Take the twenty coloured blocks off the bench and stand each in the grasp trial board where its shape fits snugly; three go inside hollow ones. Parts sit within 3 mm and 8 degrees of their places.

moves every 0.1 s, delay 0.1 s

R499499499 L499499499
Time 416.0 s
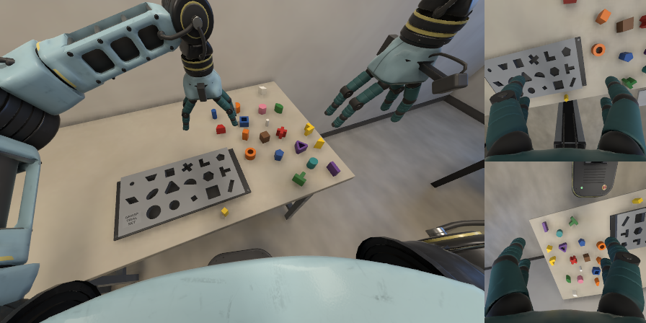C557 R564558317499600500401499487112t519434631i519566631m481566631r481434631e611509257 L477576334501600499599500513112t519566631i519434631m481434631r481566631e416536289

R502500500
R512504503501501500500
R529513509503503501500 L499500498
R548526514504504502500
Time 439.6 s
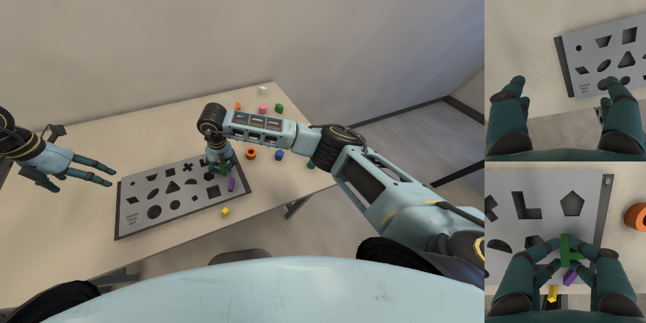C557 R481627326502600499594499535009t519487630i519512631m481512631r481487631e554575306 L390599298501600499599499513112t519566631i519434631m481434631r481566631e372549223

hold
hold
hold
R501504499
R501508499
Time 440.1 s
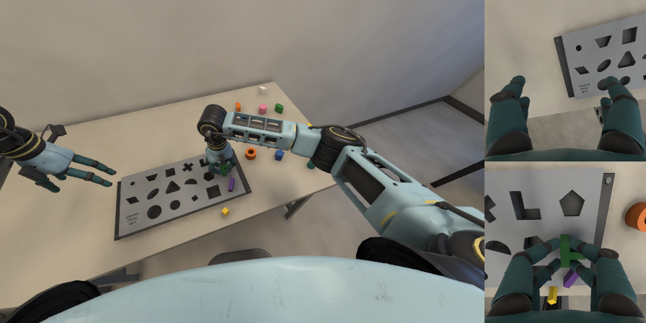C557 R481627326502600500594499534009t519487630i519512631m481512631r481487631e554575306 L390599298501600499599499513112t519566631i519434631m481434631r481566631e372549223

R501510499
R501509499
R501506499
hold
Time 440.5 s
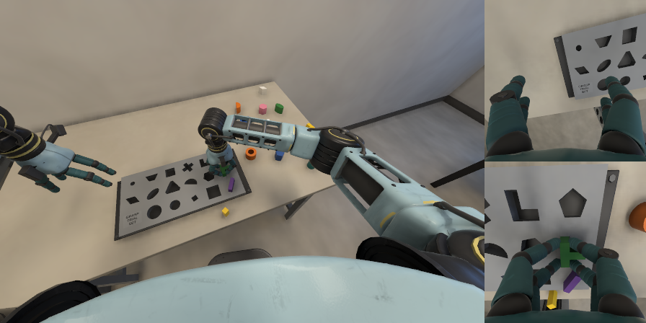C557 R481631326502600499594499534009t519487630i519512631m481512631r481487631e554577305 L390599298501600499599499513112t519566631i519434631m481434631r481566631e372549223

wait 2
Rt500506498i500489495m500488495r500512495
Rt500502500i500496499m500496499r500504499
R500500499t500499500i500501500m500501500r500499500
Rt500497500i500503500m500503500r500497500
Rt500495500i500505500m500505500r500495500
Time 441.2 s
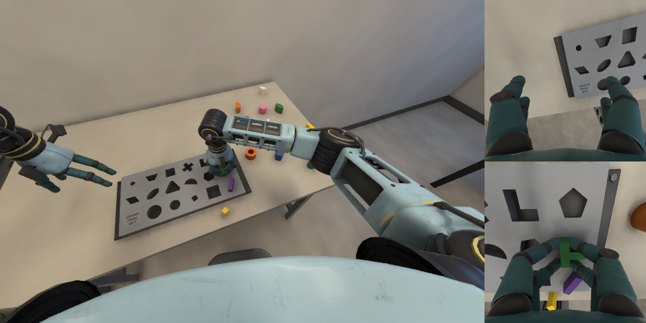C557 R481631326502600500594499534011t519486631i519513631m481513631r481487631e554577305 L390599298501600499599499513112t519566631i519434631m481434631r481566631e372549224

R502497500t500481500i500519500m500519500r500481500
R504489501t500484500r500483500
R508480505t500489500i500513500m500513500r500487500
R520475516500499500500r500495500
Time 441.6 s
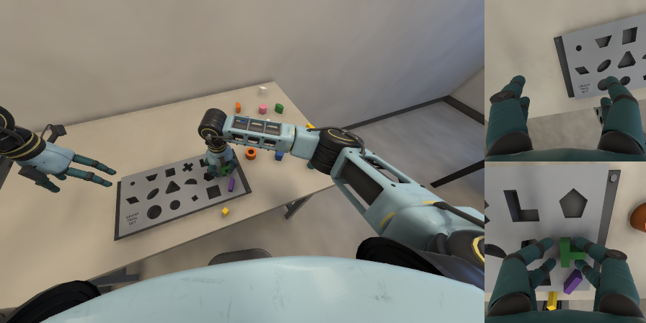C557 R481630326502600500594499534038t519472631i519526631m481527631r481474631e554576305 L390599298501600499599499513112t519566631i519434631m481434631r481566631e372549223

R533475528500498500500
R546482540500498500500
R553491546500497501500
R558496549500497501500
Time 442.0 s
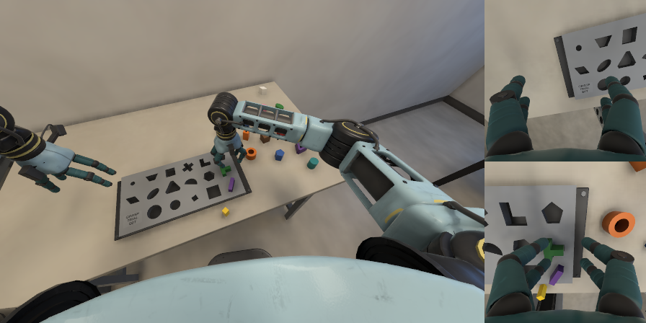C557 R490622334501600500593499536046t519469631i519531631m481532631r481469631e561572307 L390599298501600499599499513112t519566631i519434631m481434631r481566631e372549224

R559498550500496500500
R560499550500496500500
R558501549501496499500
R553503545501497500500
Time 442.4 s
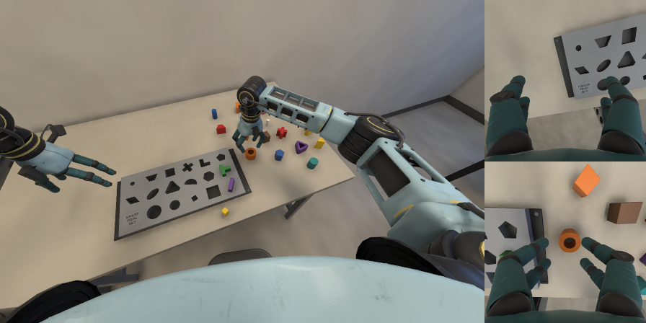C557 R508622351501600499592500540046t519469631i519531631m481532631r481469631e571569307 L390599298501600499599499513112t519566631i519434631m481434631r481566631e372549223

R545507539
R533509529501499500500
R523510518
R513509509
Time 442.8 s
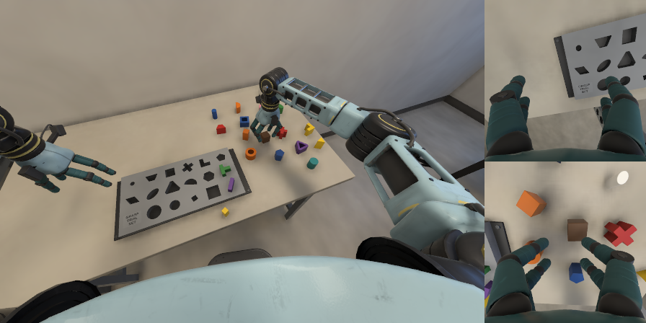C557 R524624365500600499591500542046t519469631i519531631m481532631r481469631e573567306 L390599298501600499599499513112t519566631i519434631m481434631r481566631e372549223

R506507503
hold
hold
hold
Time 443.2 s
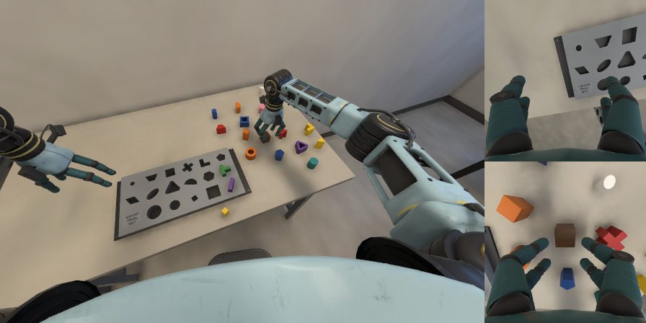C557 R527626368501600500591500542046t519469631i519531631m481532631r481469631e573567306 L390599298501600499599499513112t519566631i519434631m481434631r481566631e372549223

R501500498
hold
hold
hold
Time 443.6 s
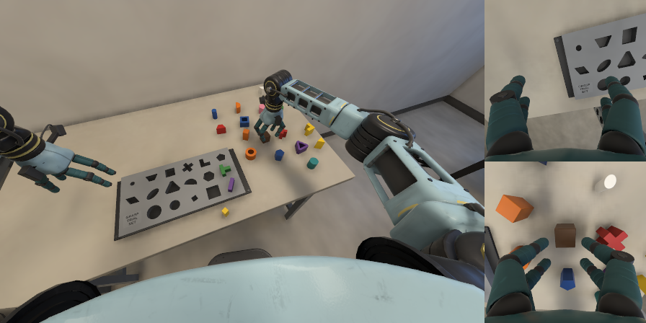C557 R527626367501600500591499542046t519469631i519531631m481532631r481469631e573568306 L390599298501600499599499513112t519566631i519434631m481434631r481566631e372549223

R501501499500499500500
R501504498
R502508498
R502512498
R502513498
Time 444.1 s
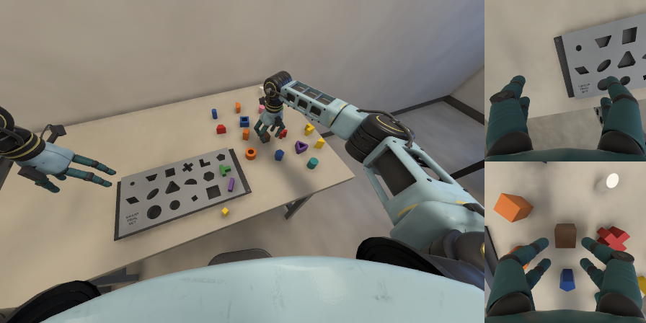C557 R527628367501600500590499543046t519469631i519531631m481532631r481469631e573568306 L390599298501600499599499513112t519566631i519434631m481434631r481566631e372549223

R501512497
hold
hold
R501501499
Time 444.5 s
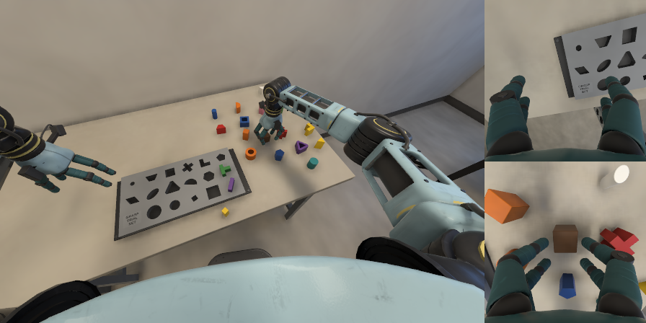C557 R527632367501600500590499543046t519469631i519531631m481532631r481469631e573570306 L390599298501600499599499513112t519566631i519434631m481434631r481566631e372549223

hold
hold
hold
Rt500511500i500488500m500488500r500512500
hold
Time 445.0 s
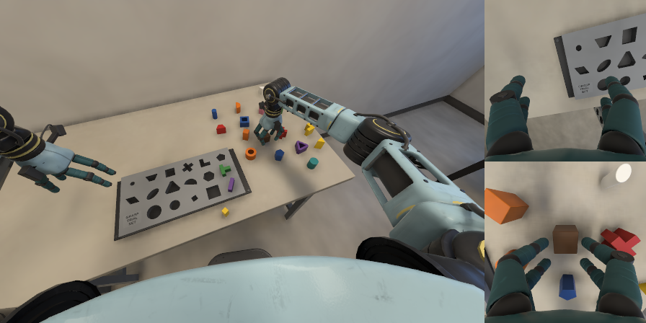C557 R527632367501600500590499543046t519469631i519531631m481532631r481469631e573570306 L390599298501600499599499513112t519566631i519434631m481434631r481566631e372549223

Rt500508500i500492500m500492500r500508500
Ri500495499m500495499r500505499
Rt500506498i500489496m500491497r500509497
Rt500510497i500483494m500486495r500514495
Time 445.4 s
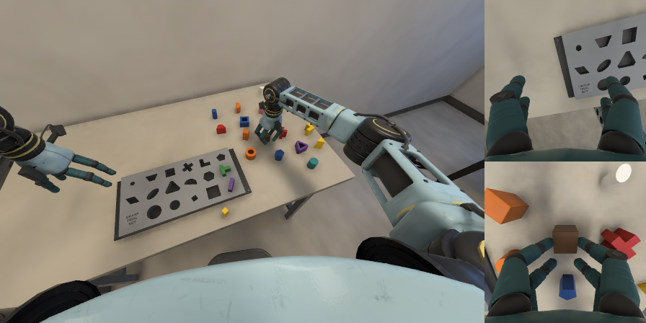C557 R527632367501600500590499543031t519477631i519524631m481521631r481479631e573570306 L390599298501600499599499513112t519566631i519434631m481434631r481566631e372549223

hold
Rt500512496i500482494m500490496r500510496
R501493499m500495498r500505498
R500483499
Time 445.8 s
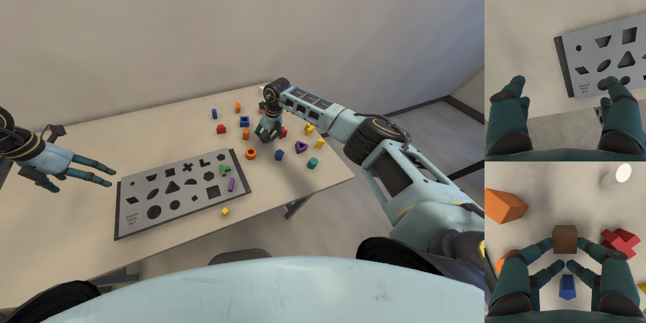C557 R527632367501600500590499543029t519478630i519522631m481508626r481492626e573570306 L390599298501600499599499513112t519566631i519434631m481434631r481566631e372549223

R497471491500498500500t500511497m500499500r500501500
R491462478500494500500
R482464459500488500500
R474474442500481500500
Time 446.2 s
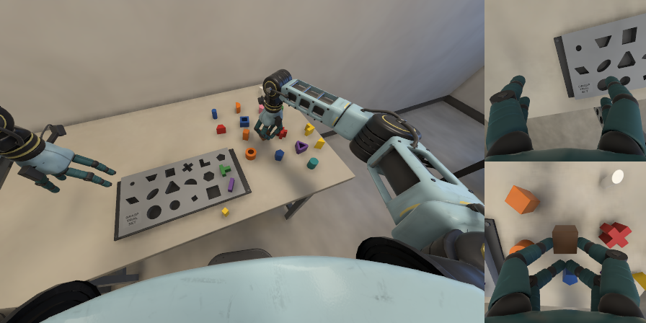C557 R525623363501600500589499546029t519478630i519522631m481508626r481493626e576567306 L390599298501600499599499513112t519566631i519434631m481434631r481566631e372549223

R469486430499474500500e513506494
R467493425499470500500
R469497428499471500500
R472497434499475500500
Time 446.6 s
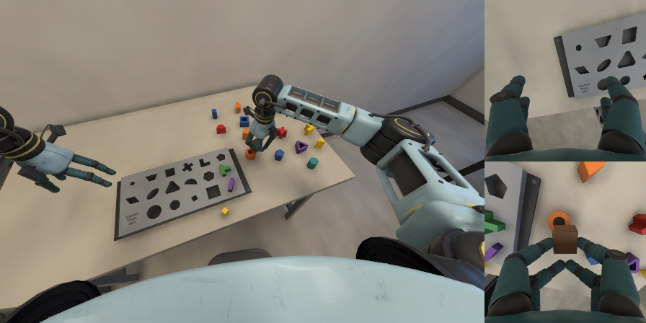C557 R515618341501600502572498570029t519478630i519522631m481508626r481493626e581568304 L390599298501600499599499513112t519566631i519434631m481434631r481566631e372549223

R478499445498481500500
R484499457498487500500
R490499471498492500500
hold
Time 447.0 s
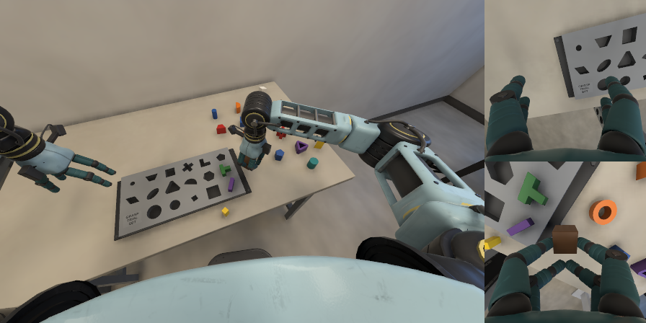C557 R507617324501600501556498583029t519478630i519522631m481507626r481493626e581569304 L390599298501600499599499513112t519566631i519434631m481434631r481566631e372549224

hold
hold
hold
hold
B501499505
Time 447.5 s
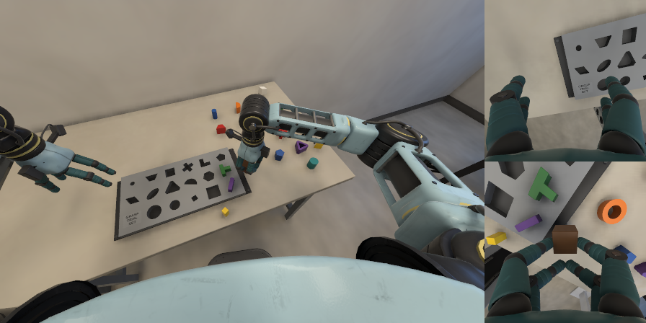C557 R506617322501600500554499584029t519478630i519522631m481507626r481493626e580570304 L390599298501600499599499513112t519566631i519434631m481434631r481566631e372549223

B503497514
B505494524
B507492534
B509489543
